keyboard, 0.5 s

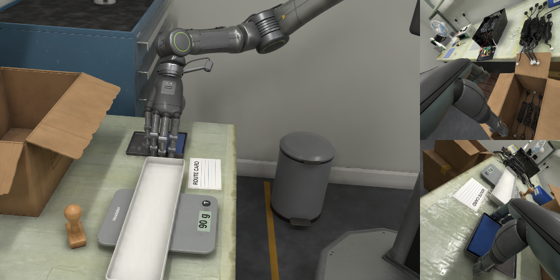R -67 576 977, -4 100 0, -4 0 -100, 114, tips 18 -12 147, 25 123 149, 5 125 149, -15 125 144, -33 118 125. L 337 385 298, 0 100 0, 75 0 66, 114, tips 18 13 147, 25 -124 148, 5 -124 149, -15 -125 145, -33 -123 122. Camera 594, 3 50 86, 100 -6 0

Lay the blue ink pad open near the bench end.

R> f1 x21 thumb 0 11 2 index 0 -5 1 middle 0 -2 0 ring 0 -8 0 little 0 0 -1
